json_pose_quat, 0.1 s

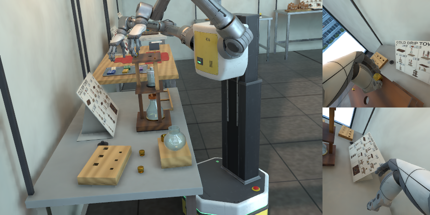R 441 -521 315, 0 0 -100, 92 39 0, 89, tips 10 -1 133, 26 104 135, 7 104 135, -11 44 71. L 479 -126 405, 0 1 -100, -78 -63 0, 19, tips 16 -32 134, 26 -68 135, 6 -68 135, -11 -43 70. Base. Camera 1101 1451 727, -40 -85 -35, -89 45 -7
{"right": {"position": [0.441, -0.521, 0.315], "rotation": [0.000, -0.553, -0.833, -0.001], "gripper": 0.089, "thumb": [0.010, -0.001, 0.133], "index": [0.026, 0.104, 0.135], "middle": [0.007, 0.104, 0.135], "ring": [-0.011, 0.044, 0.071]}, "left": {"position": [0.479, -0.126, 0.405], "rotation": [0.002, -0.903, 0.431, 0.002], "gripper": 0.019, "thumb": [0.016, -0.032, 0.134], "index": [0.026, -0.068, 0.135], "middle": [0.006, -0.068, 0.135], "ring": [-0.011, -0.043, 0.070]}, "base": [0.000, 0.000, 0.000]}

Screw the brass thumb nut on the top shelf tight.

{"right": {"position": [0.441, -0.520, 0.316], "rotation": [0.000, -0.553, -0.833, 0.000]}, "left": {"position": [0.480, -0.125, 0.405], "rotation": [0.001, -0.793, 0.609, 0.000], "gripper": 0.004, "thumb": [0.016, -0.043, 0.131], "index": [0.025, -0.064, 0.134], "middle": [0.007, -0.062, 0.133], "ring": [-0.011, -0.043, 0.068]}}
